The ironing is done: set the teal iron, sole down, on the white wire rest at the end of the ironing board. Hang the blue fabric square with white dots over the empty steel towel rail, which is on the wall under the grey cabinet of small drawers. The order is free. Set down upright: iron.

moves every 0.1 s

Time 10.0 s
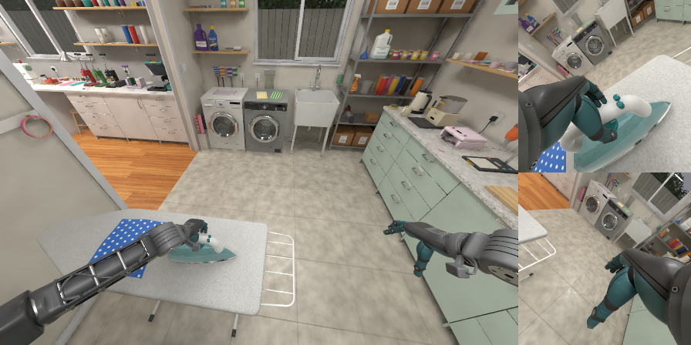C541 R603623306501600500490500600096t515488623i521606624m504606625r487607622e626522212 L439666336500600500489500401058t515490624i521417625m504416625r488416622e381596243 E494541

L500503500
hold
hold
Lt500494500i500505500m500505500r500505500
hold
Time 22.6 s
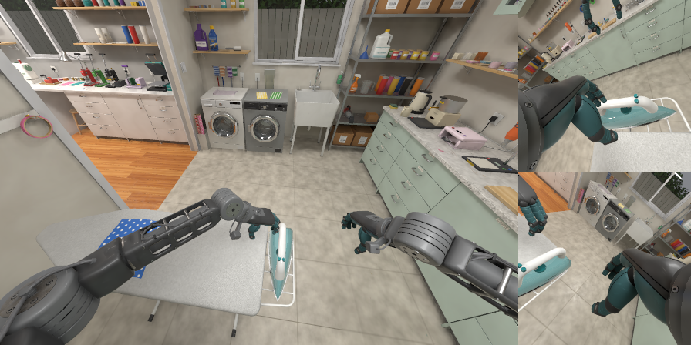C541 R572625317499600500494500600064t515508624i521587626m504586625r488587622e640591231 L502644331501600500405500467063t515492624i521414625m504414625r488414621e412591266 E494541

R452503515500501499500 L467491507500476500500e471485490
R452504515500501499500 L467491506500476500500e472484489
R452504516500502500500 L467490506500477500500
R453504516 L467491506499477500500
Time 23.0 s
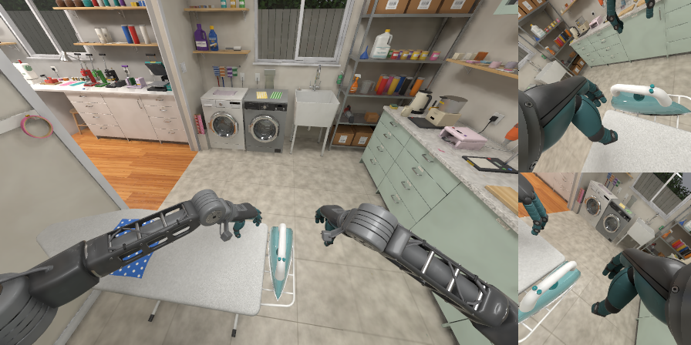C541 R549627324500600499497501600064t515508624i521587626m504586625r488587622e624608249 L487640334501600500425501434063t515492624i521414625m504414625r488414621e400585262 E494541

R453503515501501500500 L467490507499476500500
R453504515501501500500 L467491507500476500500
R453504515500502500500 L467491506500476500500
R453504516 L467491506500476501500
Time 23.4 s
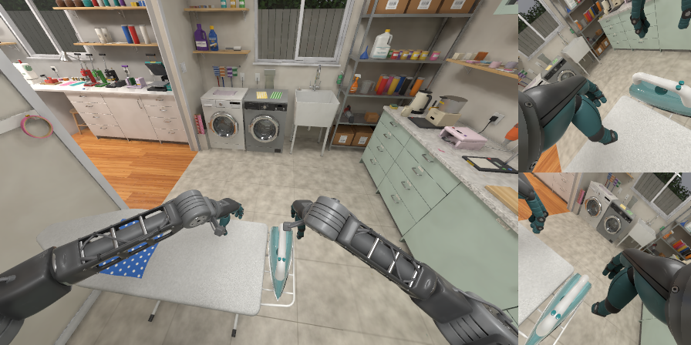C541 R532628330500600500499500600064t515508624i521587626m504586625r488587622e606614263 L474636336501600500448500414063t515492624i521414625m504414625r488414621e392582257 E494541

R453503516500501500500 L467490507500476501500e489491492
R454503515501501500500 L467490507500476500500e489490492
R457503514501502500500e462498518 L469491506500477500500
R461504512e465497515 L471493505500479500500
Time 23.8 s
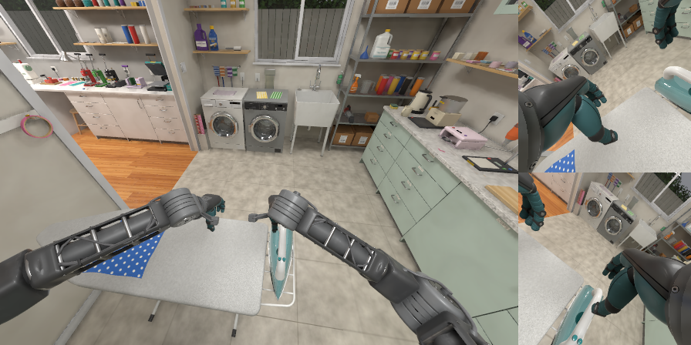C541 R511630337500600499501501600064t515508624i521587626m504586625r488587622e589614272 L459632339500600500484500401063t515492624i521414625m504414625r488414621e388579254 E494541

R470501510 L478493505500484500500
R480502507 L485496504500489500500
R490501503 L493498501500494501500
hold
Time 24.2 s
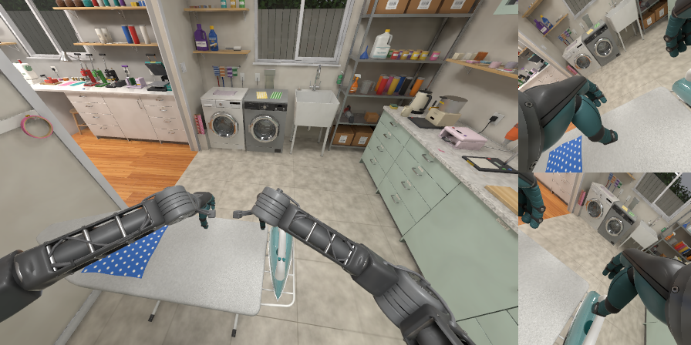C541 R503630339500600500501500600064t515508624i521587626m504586625r488587622e580613275 L453630340500600500499500400063t515492624i521414625m504414625r488414621e386578253 E494541

L500500500
hold
hold
B501503500
B502509500
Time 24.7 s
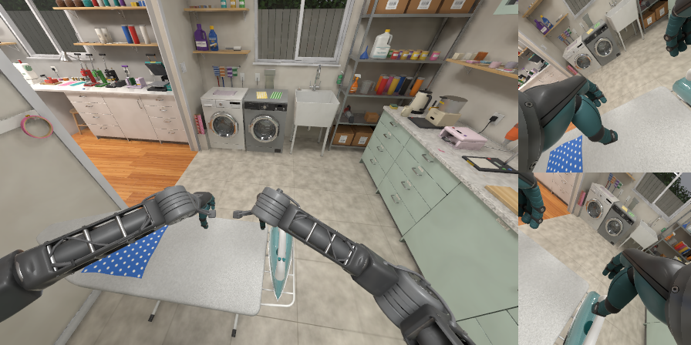C541 R503630339500600500501500600064t515508624i521587626m504586625r488587622e580613275 L453630340500600500498500400063t515492624i521414625m504414625r488414621e386578253 E494541

B504518500
R498500500 B506526500
B508534499
B510542499
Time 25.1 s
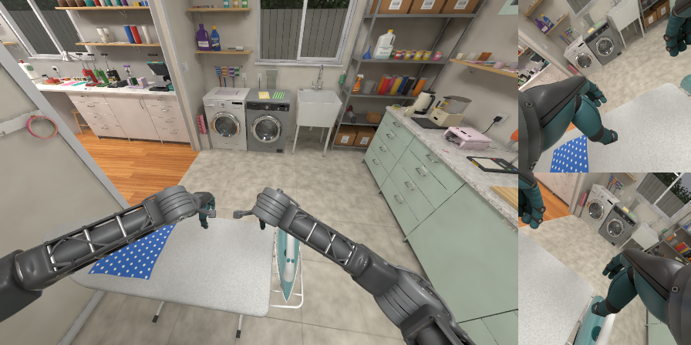C541 R503630339500600500501500600064t515508624i521587626m504586625r488587622e580613275 L453630340500600500498500400063t515492624i521414625m504414625r488414621e386578253 E494541

B512548499
B513554499
B513559499
B514564499
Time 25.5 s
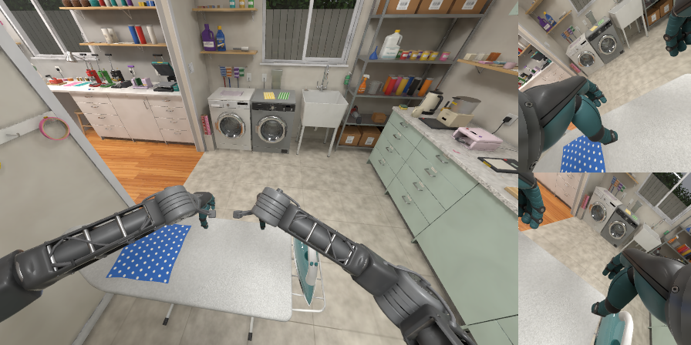C541 R503630339500600500501500600064t515508624i521587626m504586625r488587622e577613275 L453630340500600500498500400063t515492624i521414625m504414625r488414621e383578253 E494541

B516567499
B517569499
R500500501500501500500 B516571499
B516572499
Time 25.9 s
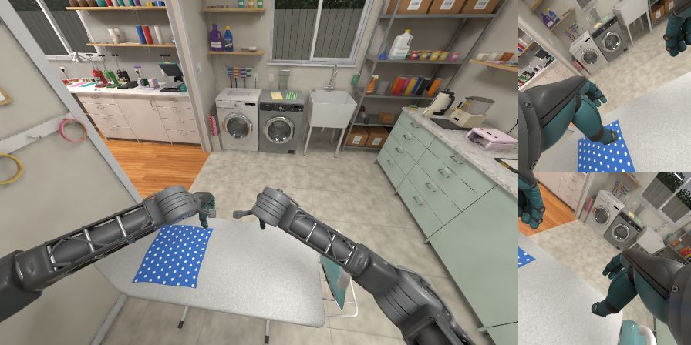C541 R503630339500600500502500600064t515508624i521587626m504586625r488587622e580613275 L453630340500600500498500400063t515492624i521414625m504414625r488414621e386578253 E494541

B516571499
R500499501 B516570499
B515567498
B515564498
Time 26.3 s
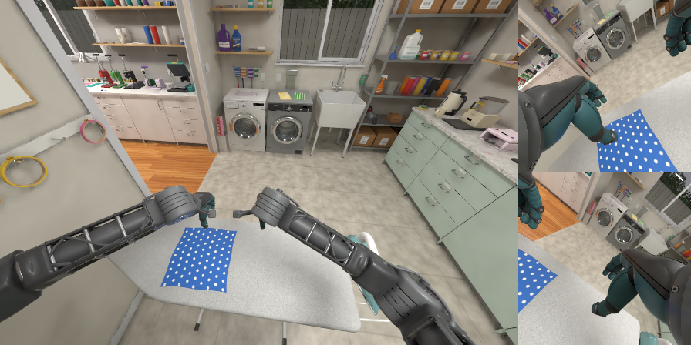C541 R503630339500600500502500600064t515508624i521587626m504586625r488587622e576613275 L453630340500600500498500400063t515492624i521414625m504414625r488414621e383578253 E494541

B514560499
B512555500
B510549499
B510542499
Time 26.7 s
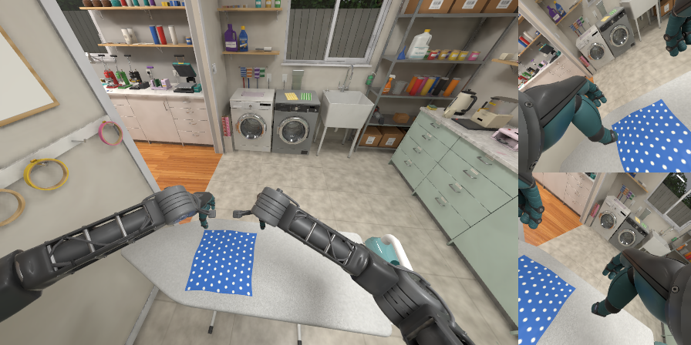C541 R503630339500600500502500600064t515508624i521587626m504586625r488587622e580613275 L453630340500600500498500400063t515492624i521414625m504414625r488414621e387578253 E494541

B508535499
B506528500
B504520500
B503511500
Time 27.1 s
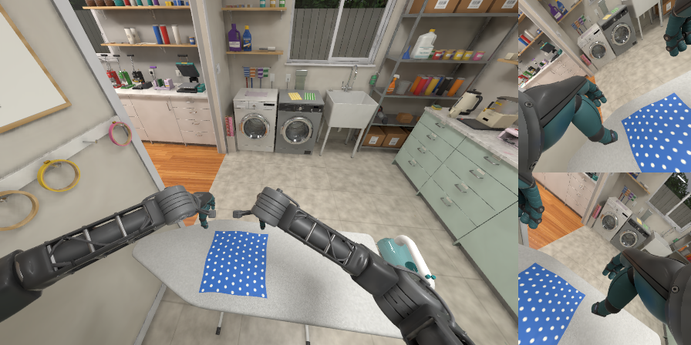C541 R503630339500600500502500600064t515508624i521587626m504586625r488587622e579613275 L453630340500600500498500400063t515492624i521414625m504414625r488414621e386578253 E494541

hold
hold
hold
hold
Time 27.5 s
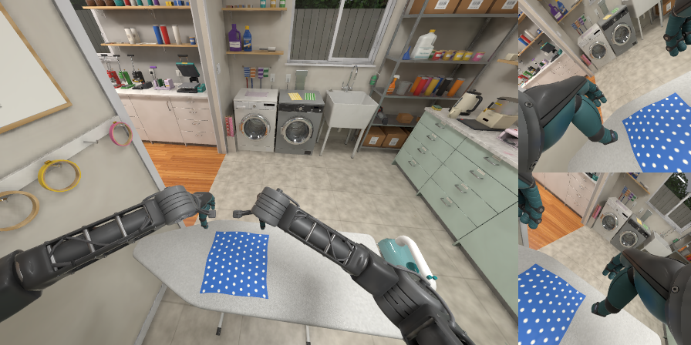C541 R503630339500600500502500600064t515508624i521587626m504586625r488587622e580613275 L453630340500600500498500400063t515492624i521414625m504414625r488414621e386578253 E494541

hold
hold
hold
R500501500 L500501500
R500505500e500505500 L500505500e500505500
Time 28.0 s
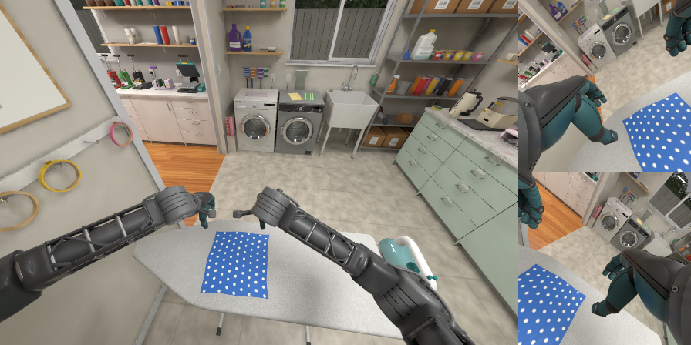C541 R503630339500600500502500600064t515508624i521587626m504586625r488587622e580613275 L453630340500600500498500400063t515492624i521414625m504414625r488414621e387578253 E494541

R500511500e500511500 L500511500e500511500
R500518500e500518500 L500518500e500518500
R500522500e500522500 L500522500e500522500
R500527500e500525499 L500527500e500525500
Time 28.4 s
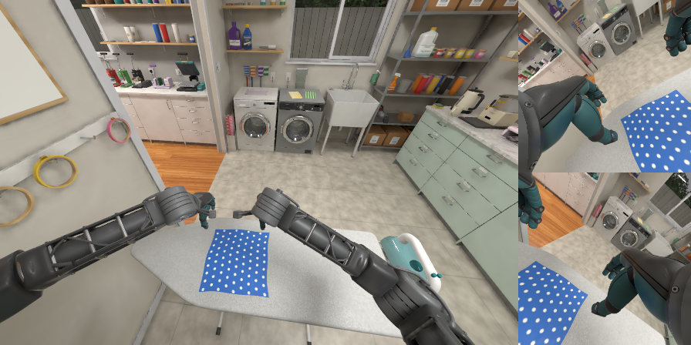C541 R503631339500600500502500600064t515508624i521587626m504586625r488587622e580614275 L453631340500600500498500400063t515492624i521414625m504414625r488414621e387578253 E494541

R500527500e501524499 L500527500e500524500
R500524500e500523499 L500524500e500523500
R500521500e500521500 L500521500e500522500
R500521500e500521500 L500521500e500521500
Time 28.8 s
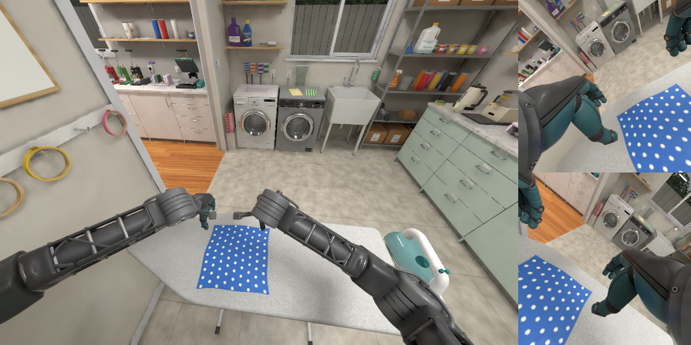C541 R503632339500600500502500600064t515508624i521587626m504586625r488587622e580614275 L453632340500600500498500400063t515492624i521414625m504414625r488414621e387579253 E494541

R500521500e500521500 L500522500e500521500
R500520500e500521500 L500520500e500520500
R500520500e500520500 L500520500e500521500
R500520500e500520500 L500519500e500520500
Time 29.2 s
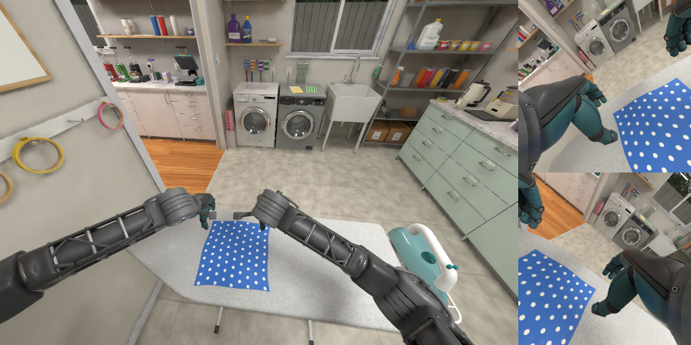C541 R503632339500600500502500600064t515508624i521587626m504586625r488587622e580614275 L453632340500600500498500400063t515492624i521414625m504414625r488414621e387579253 E494541

R500519500e500520500 L500520500e500520500
R500519500e500520500 L500519500e500520500
R500519500e500520500 L500520500e500520500
R500520500e500520500 L500520500e500520500
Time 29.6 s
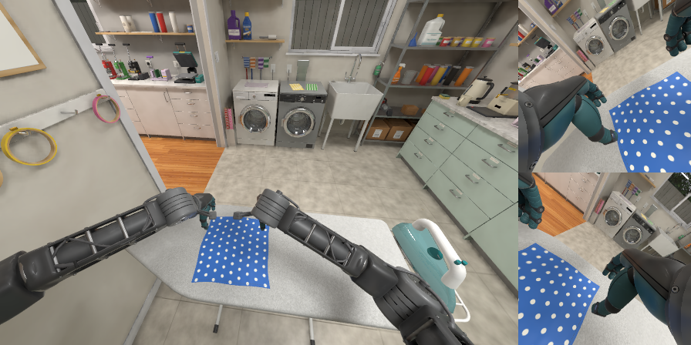C541 R503632339500600500502500600064t515508624i521587626m504586625r488587622e580614275 L453632340500600500498500400063t515492624i521414625m504414625r488414621e387579253 E494541

R500518500e500519501 L500518500e500519500
R500513500e500516502 L500512500e500516500
R500506500 L500505500
L500501500
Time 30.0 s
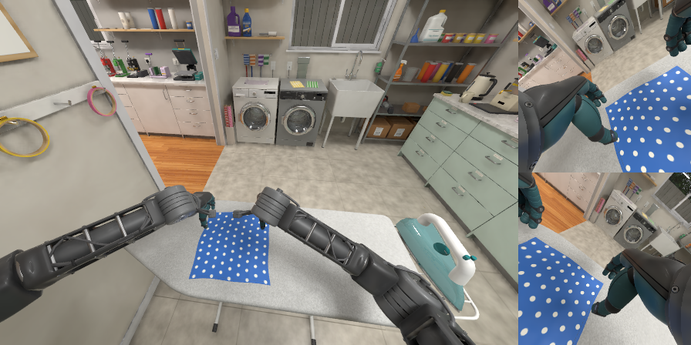C541 R503630339500600500502500600064t515508624i521587626m504586625r488587622e580613275 L453630340500600500498500400063t515492624i521414625m504414625r488414621e387578253 E494541

hold
hold
hold
R499508500500501500500 L500509502500501500500
